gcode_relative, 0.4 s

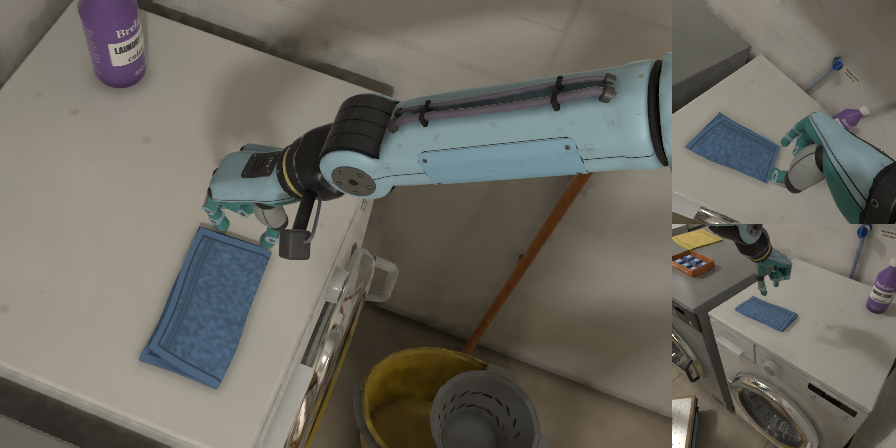R 806 113 995, 1 0 -100, 71 71 1, 23, tips 15 20 124, 15 73 126, 6 43 74, -10 41 66, -21 39 60. Camera 391 271 1754, 43 -29 -85, -41 -90 10

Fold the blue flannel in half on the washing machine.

G91 G1 X-4.3 Y-8.6 Z2.8
